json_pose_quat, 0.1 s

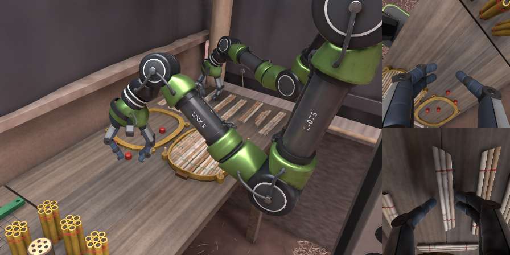R 559 -470 26, -1 0 -100, -100 8 1, 36, tips 0 -27 145, 12 26 146, -12 26 146. L 492 223 168, 0 0 -100, 87 50 0, 36, tips 0 27 145, 12 -26 147, -12 -26 146. Base. Camera 91 787 675, 34 -78 -53, -90 -43 5
{"right": {"position": [0.559, -0.470, 0.026], "rotation": [0.001, 0.678, -0.735, -0.003], "gripper": 0.036, "thumb": [0.000, -0.027, 0.145], "index": [0.012, 0.026, 0.146], "middle": [-0.012, 0.026, 0.146]}, "left": {"position": [0.492, 0.223, 0.168], "rotation": [0.001, 0.500, 0.866, 0.000], "gripper": 0.036, "thumb": [0.000, 0.027, 0.145], "index": [0.012, -0.026, 0.147], "middle": [-0.012, -0.026, 0.146]}, "base": [0.000, 0.000, 0.000]}

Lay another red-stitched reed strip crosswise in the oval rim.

{"right": {"position": [0.559, -0.469, 0.024], "gripper": 0.035, "index": [0.012, 0.025, 0.146], "middle": [-0.012, 0.025, 0.146]}, "left": {"position": [0.493, 0.223, 0.168], "thumb": [0.000, 0.026, 0.145], "middle": [-0.012, -0.027, 0.147]}}
